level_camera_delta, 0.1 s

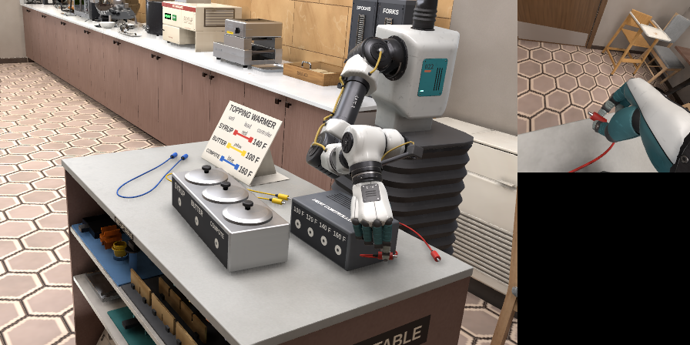R 272 511 1034, 21 98 -2, -9 0 -100, 3, tips 17 34 125, 16 57 126, 6 45 63, -10 43 56, -22 42 51. Base. Camera 600, 2 33 94, 100 -5 0

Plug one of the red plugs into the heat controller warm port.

R500500500500500500497t500514495i502485495m500500500r500499501l500500500 B500500500
